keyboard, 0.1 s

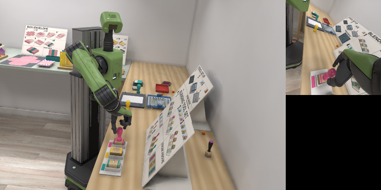R -49 577 958, 0 100 0, 68 0 73, 26, tips 14 18 125, 15 76 126, 7 43 74, -10 41 66. Base. Camera 675, 4 39 92, 100 -10 0

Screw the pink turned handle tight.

> r5 z2
